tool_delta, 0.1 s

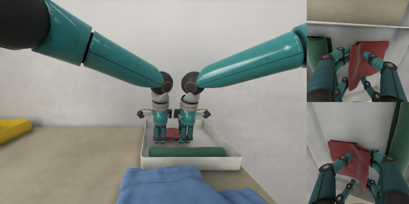R 121 251 411, 0 95 31, 1 31 -95, 24, tips 0 -21 146, 12 20 147, -12 20 147. L 25 251 409, 1 95 30, 0 -30 95, 24, tips 0 21 145, 12 -20 147, -12 -20 146. Base. Head 0 14. Camera 289, 0 25 97, 100 0 0

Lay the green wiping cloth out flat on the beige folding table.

R500503495494500500501t500501500i500500500m500500500 L500498495506501500501t500500500i500500500m500500500 B500500500
